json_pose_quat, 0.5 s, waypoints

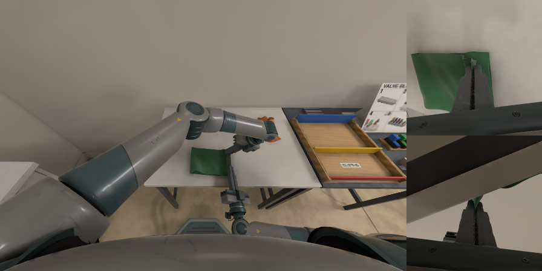R 421 -143 26, 100 2 -6, 1 87 50, 3. L 522 -143 25, 11 50 -86, -1 -86 -50, 3. Base. Head 0 52. Camera 129 -3 687, 61 0 -79, 0 -100 0
{"right": {"position": [0.421, -0.143, 0.026], "rotation": [0.660, 0.181, 0.706, 0.184], "gripper": 0.003}, "left": {"position": [0.522, -0.143, 0.025], "rotation": [0.260, -0.964, 0.017, -0.051], "gripper": 0.003}, "base": [0.000, 0.000, 0.000], "head": [-0.001, 0.907]}

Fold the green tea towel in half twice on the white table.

{"right": {"position": [0.420, -0.146, 0.030], "rotation": [0.660, 0.181, 0.705, 0.185], "gripper": 0.028}, "left": {"position": [0.522, -0.147, 0.027], "rotation": [0.250, -0.967, 0.017, -0.050], "gripper": 0.028}, "head": [0.000, 0.907]}
